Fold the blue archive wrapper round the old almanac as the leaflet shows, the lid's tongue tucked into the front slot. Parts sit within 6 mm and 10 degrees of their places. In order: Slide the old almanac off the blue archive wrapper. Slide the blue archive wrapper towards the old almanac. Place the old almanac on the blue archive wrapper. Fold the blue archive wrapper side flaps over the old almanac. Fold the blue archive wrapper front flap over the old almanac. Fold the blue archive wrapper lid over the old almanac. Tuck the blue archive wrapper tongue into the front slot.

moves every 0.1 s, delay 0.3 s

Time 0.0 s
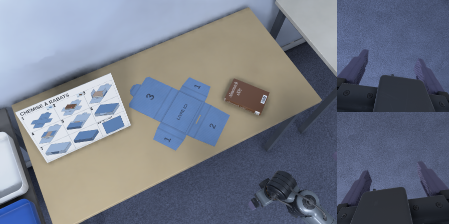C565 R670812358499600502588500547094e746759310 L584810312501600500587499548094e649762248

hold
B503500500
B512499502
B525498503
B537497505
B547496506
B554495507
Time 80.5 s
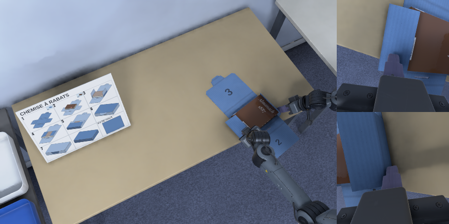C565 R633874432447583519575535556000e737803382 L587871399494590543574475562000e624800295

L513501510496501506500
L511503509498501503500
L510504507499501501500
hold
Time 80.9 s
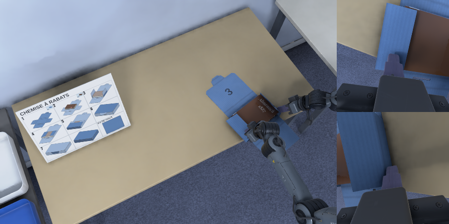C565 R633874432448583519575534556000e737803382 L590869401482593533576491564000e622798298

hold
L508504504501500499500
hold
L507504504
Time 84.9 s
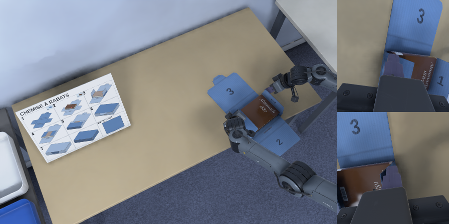C565 R618862451464592515577520560000e712799400 L576867420516580558566448554000e608779323

R491516494497499492500
R494516497497500493500
R495513500497500494530
R496507500497500497500
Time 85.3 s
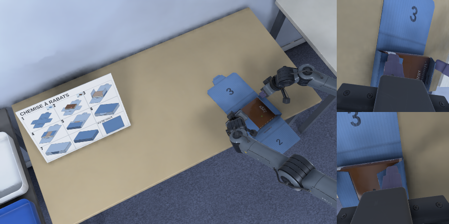C565 R612865447478597511578510562000e700795402 L579869423518576563564442551000e606774327

R496502499497500500540
R496501495498500501540
R494501494499500501540
R492501493500500500540
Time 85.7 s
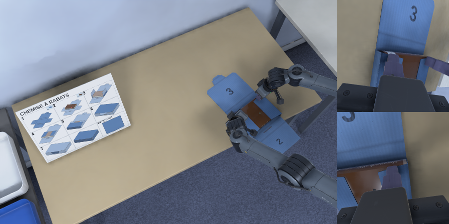C565 R609870446487599507579506562000e691791405 L579869423518576563564442551000e606774327

R490501491500500500540
R487501488500500500540
R486501487
R486501487
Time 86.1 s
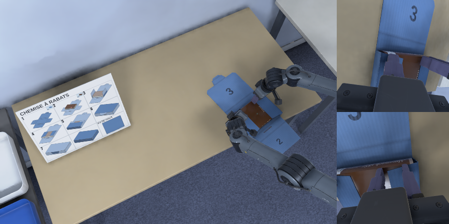C565 R606870444487599505578507562044e688790405 L579869423518576563564442551000e606774327

R487501487
R488502488
R489503490500500500500 L501501499
R492504492502500498500
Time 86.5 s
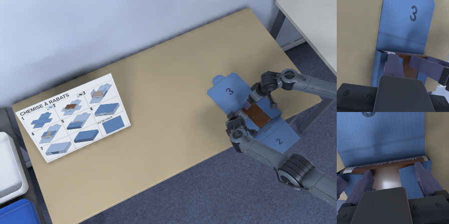C565 R600870439487599506578506562084e683788403 L579869423518576562564442551000e606774327

R495505494503500497500
R497505496
R499504497500500500500
hold
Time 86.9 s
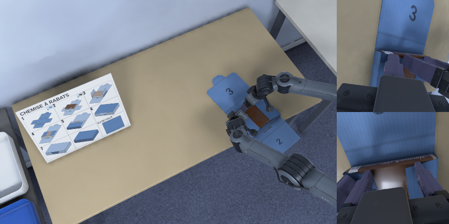C565 R597870436490599508579503562085e680786402 L579869423518576562564442551000e606774327

hold
R502503500500500500511
R504504501 L499501498
R504504502 L497497495500499502500
L499492493499499503500
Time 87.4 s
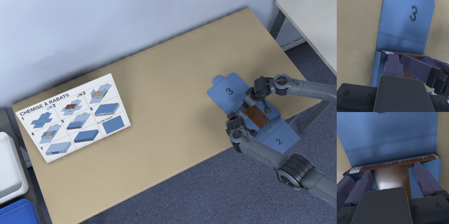C565 R596871436492599510578500562083e678785402 L579869423518576562564443551000e606774327

R504504501 L507489493499500503500
L504487493499499504500
L508491484498499507500
L515495476498499509500
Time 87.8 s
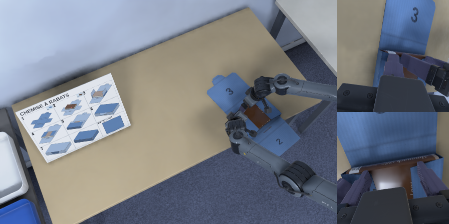C565 R596870436492599509578500562094e678785403 L578867421516577562565445552000e609781322

L522498471499498510500
L528502468500498512500
L535506464500498513500
L538507461499498513500
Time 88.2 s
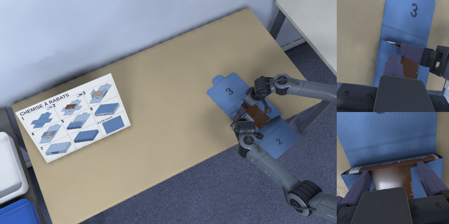C565 R596870436492599509578500562094e678785402 L582863414507580560569453555000e619794307

L537507460499498513500
L535506462500498514500
L535505463500498514500
L536505462499498513500
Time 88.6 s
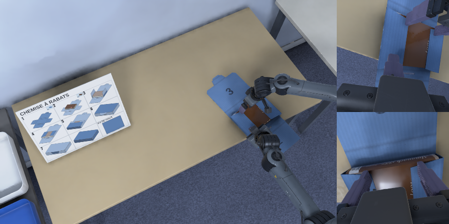C565 R596870436492599510578500562094e678785402 L596864399490580559575467558000e632803284

L536505461499498513500e506497471
L535506461499498514500
L532511466499498513500
L527526478499498510500
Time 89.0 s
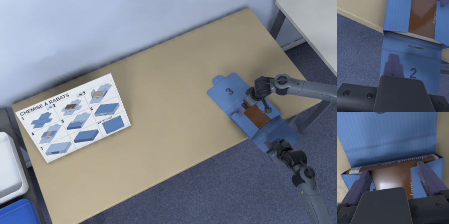C565 R596870436492599510578500562094e678785402 L614866381471577557578485560000e637803261

L519538490500499506500
L510538501500499503500
L501528509
L493510516
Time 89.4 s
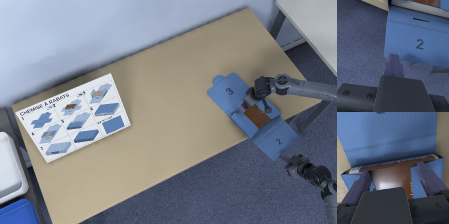C565 R596870436492599510578500562094e678785402 L627874368457572555578498562000e645803259

L488493517500501499500e489501510
L488476513500502499500
R503504499 L490464513501503499500
L487463516501503499500
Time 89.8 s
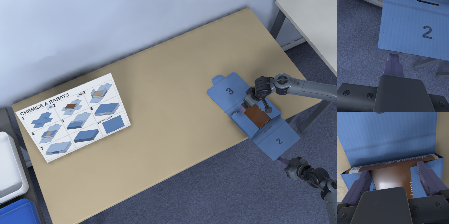C565 R596870436492599510578500562094e678785402 L627883372456571555578500563000e647804266

L482466521501503499500
R503504498499500500500 L478471526501504498500
R503504498 L473478530501504498500
L471486533502505499500
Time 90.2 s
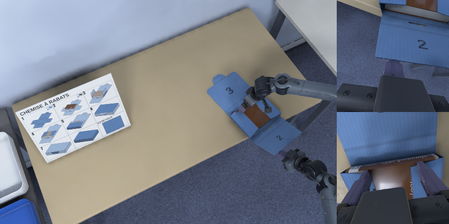C565 R596870436492599510578500562094e679785403 L622870378459571557580498560000e641804265

L473495532502505498500
L473504531502505498500e483498524
L474509529504506498500
L479511521507507498500
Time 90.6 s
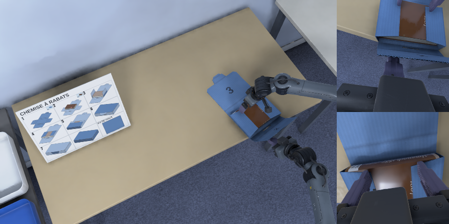C565 R597870436492599510578500562094e679785403 L611860390464571561584495555000e634804270

L486511513509507498500
L492513504509506498500
L495514499507504498500
L497512497503502499500
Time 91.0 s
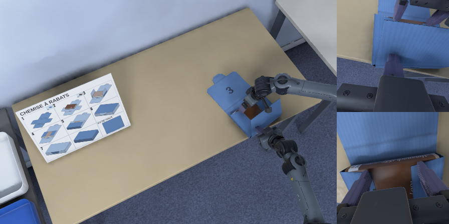C565 R597870436492599510578500562094e679785403 L599863404473566570589488545000e627802279

hold
hold
hold
R499496502503499502500
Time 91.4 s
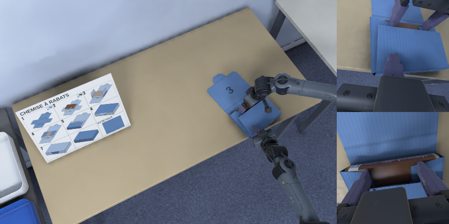C565 R597870436492599510578500562094e679785403 L598866405479559578591482538000e626802279

R495488506506497504496
R491482512507493506500
R488482516508489506487
R490489519507486504500
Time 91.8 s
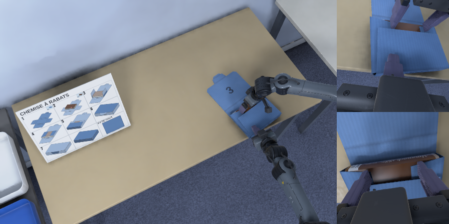C565 R596870437491599511578500563094e680786403 L597867405479559578591482538000e626802279

R492496519505484503491
R492499520505483502500
R493500519505483501491
R492499519505484501500
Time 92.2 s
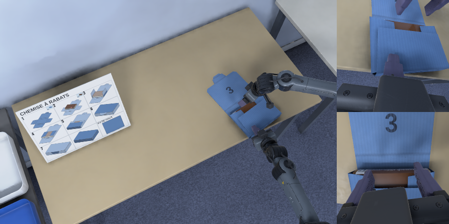C565 R592863443481596520567498574081e683786406 L597867405479559578591482539000e626802279

R492499518504483502491
R492499518504483502500
R493500519505483502492
R493500518505484502500
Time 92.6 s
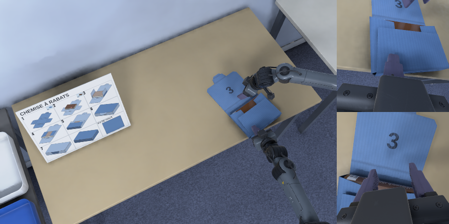C565 R589863452474594521547493588063e681781412 L597867405478559578591482539000e626802279

R494500516504485501496
R494500513503487501500
R496500509503491501500
R499501504
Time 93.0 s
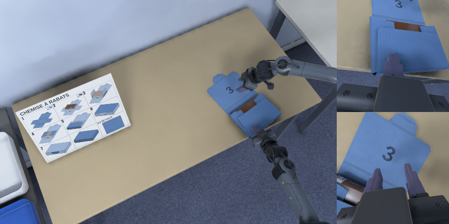C565 R585863461466592520523488597046e676774417 L597867405478559578591482539000e626802279

R500500501500499500500
R499500499
hold
hold
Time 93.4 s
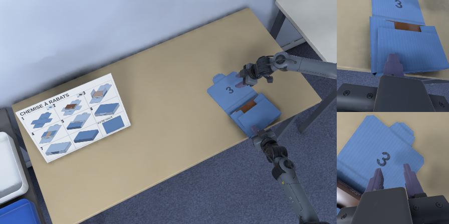C565 R584863465462591518509484598042e670768418 L597867405478559578591482539000e626802279

hold
hold
R501501499
hold
hold
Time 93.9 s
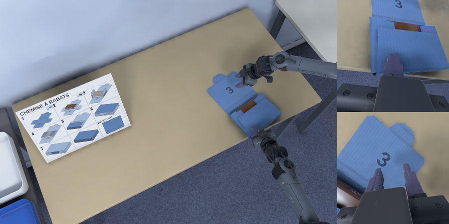C565 R583863465462591518509484598042e670768417 L597867405478559578591482539000e626802279

hold
L499504496
hold
Re504505503 Le499504498
Re509511505 Le499507497
R500500500e511515506 Le499509496
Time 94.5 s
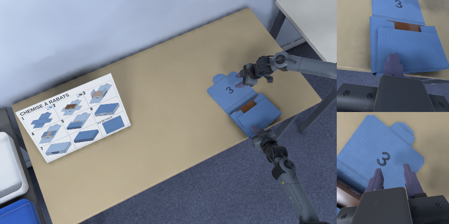C565 R584863465462591518509484598042e670768417 L597867405478559578591482539000e626802279

Re511516506 Le499511496
Re511517506 Le499513495
R500500499e511519506 Le499515494
Re510520506 Le498516494
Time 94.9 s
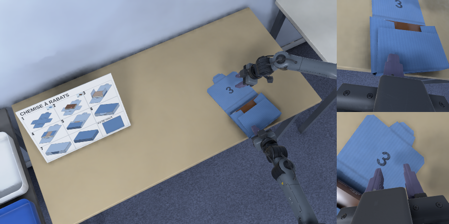C565 R584863465462591518509484598042e675774420 L597867405478559578591482539000e625806278

Re509520506 L499503497e498518494
Re508521506 Le498519494
Re507521505 Le498520494
Re506520505 Le498520495
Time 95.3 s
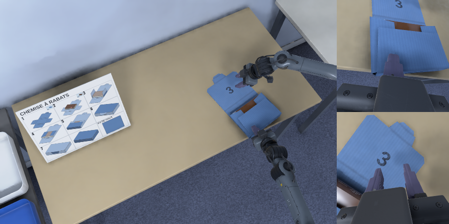C565 R584863465462591518509484598042e678781422 L597867405478559577591483539000e624811276

Re505520504 Le498520495
Re503520504 Le498520496
Re502519504 Le498520496
Re502518503 L499504497e498520497
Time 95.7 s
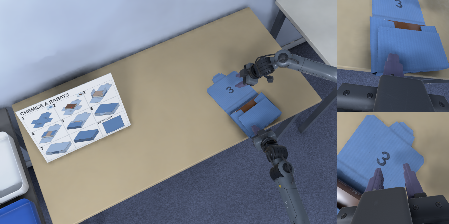C565 R584863465462591518509484598042e681790424 L597866405478560577591483539000e623820274

Re501518503 Le498519497
Re500517503 Le498519498
Re499516502 Le498519499
Re499514502 Le498516499
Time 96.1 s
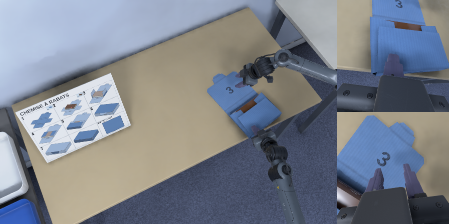C565 R584863465462591518509484598042e682800426 L597866405478559577591483539000e622831273

Re498511501 L500505497e498514499
Re499509501 Le499511499
R500501499e499508501 Le500509500
Re499506500
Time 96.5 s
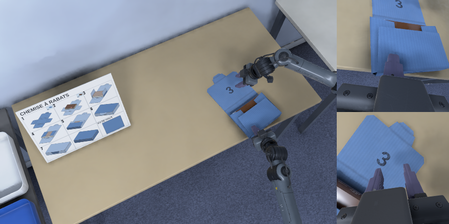C565 R584863465462591518509484598042e682806427 L597866405478560577591483539000e621837272

R500502499
hold
hold
hold
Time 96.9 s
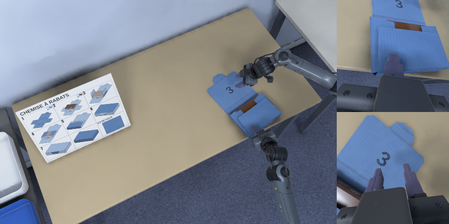C565 R584863465462591518509484598042e682809427 L597867405478559577591483539000e621841272

R501501500 L500505498
R502501501 L501505499 B500500501
R503500502500501500500 L502505500 B500500503
R505500504 L503505501499501500500 B500500505
R507500505500501500500 L504505502 B500500507
R509500506500502500500 L505505503499501500500 B500500508
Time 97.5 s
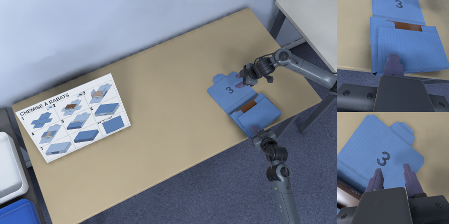C565 R584863465462591518509484598042e682809427 L597867405478559577591483539000e621841273

R510500506500502500500 L506505504499502500500 B500500510
R512501508500502500500 L508505505498503500500 B500500512
R514501509500503500500 L509504506498502500500 B500500513
R515501510500503500500 L509504507499502500500 B500500514
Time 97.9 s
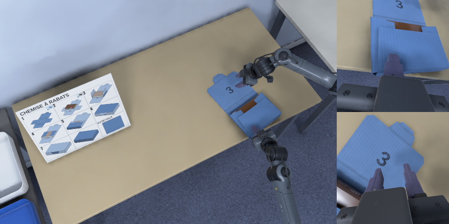C565 R584863465462591518509484598042e682810428 L597867405478559578590483539000e622841273

R517501511500503500500 L510505508499503500500 B500500516
R518500512500503500500 L511505509499504500500 B500500517
R519500513500504500500 L512504509499504500500 B500500518
R520500514500504500500 L512504510499503500500 B500500519
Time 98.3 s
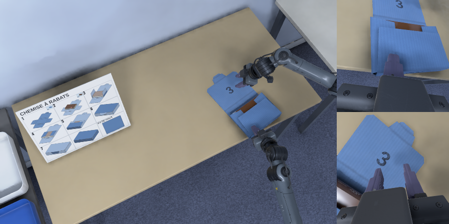C565 R584863465462591518509484598042e682812429 L597867405478559577590483539000e624841273

R521501514500504500500 L513505511499503500500 B500500520
R522500515500504500500 L514505511499504500500 B500500521
R522500515500504500500 L514505512498505500500 B500500522
R524500516500505500500 L515505512498504500500 B500500523
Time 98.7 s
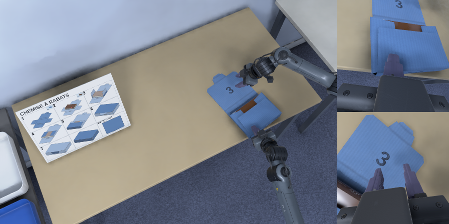C565 R584863465462591518509484598042e681814430 L597867405478559578591483539000e627841274

R524501515500505500500 L515504512499504500500 B500500523
R524501516500505500500 L515504512499505500500 B500500524
R525501517500505499500 L515504513499505500500 B500500524
R525500517500504499500 L515505513499504500500 B500500524
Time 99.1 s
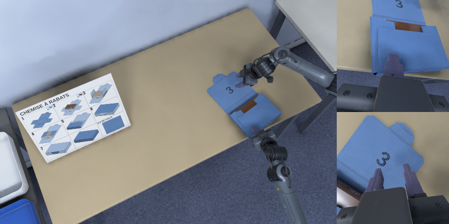C565 R584863465461590518509484598042e681816432 L597867405478559577591483539000e630841274

R525500516500504500500 L515505513498504500500 B500500524
R525501517500505500500 L515505513498504500500 B500500524
R524501517500505500500 L515504512499504500500 B500500524
R524500516499505500500 L515504512499505500500 B500500524
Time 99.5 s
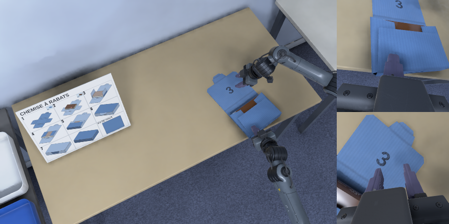C565 R584863465462591519509484598042e680817434 L597867405478559578591483539000e634841275

R524500515499505500500 L514504512499505500500 B500500523
R523501515500504500500 L514505511499504500500 B500500522
R522501515500504500500 L513505511499503500500 B500500521
R521500515500504500500 L513505511498504500500 B500500521
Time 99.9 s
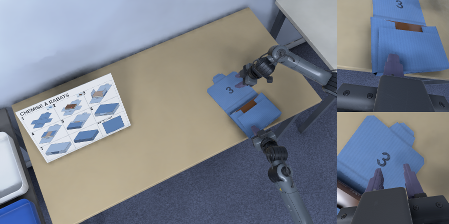C565 R583863465462591518509484598042e679818435 L597867405478559577591483539000e637840276

R520500513500504500500 L512505510498504500500 B500500520
R519500513500504500500 L512504509499503500500 B500500519
R518500512500503500500 L511504508499503500500e497499506 B500500518
R517501511500503500500 L510505508499503500500 B500500516
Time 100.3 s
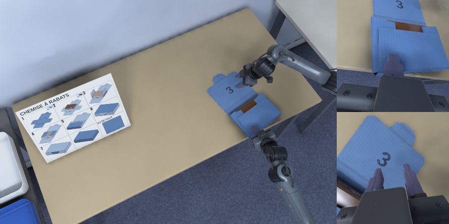C565 R583863465462591518509484598042e679818437 L597867405478559577591483539000e640839277

R515501510500503500500 L509505507499503500500 B500500515
R514500510500503500500 L508505506498502500500 B500500514
R513500508500502500500 L507505505498502500500 B500500512
R511500507500502500500 L506505504 B500500511
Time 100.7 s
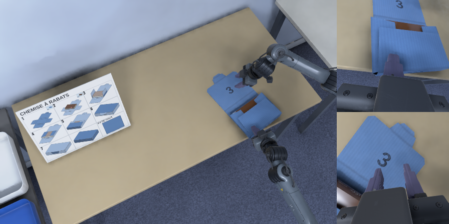C565 R583863465461590518509484598042e679819438 L597867405478559578591483539000e641838278

R509501506500502499500 L505505503499501500500 B500500509
R507500505500502500500 L504505502499501500500 B500500508
R506500503 L503505501 B500500506
R504501502 L502505499498500500500 B500500504
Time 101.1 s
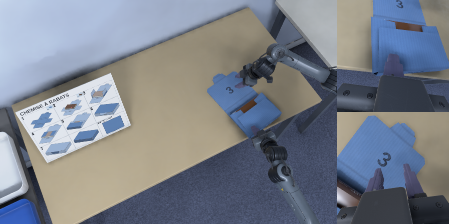C565 R583863465461590518508484598042e679819439 L597867405478559577590483539000e643838278

R502500501 L501505498
L500505498499500500500 B500500501
hold
L500505497
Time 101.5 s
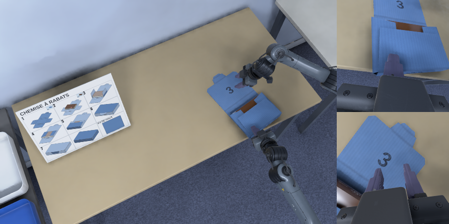C565 R583863465461590518508484598042e679818440 L597867404477559577590483540000e644837279

hold
hold
R496502502499497498500 L500500499500500500500
R492504505499493496500e487487508
R488504508499489494500e481479513
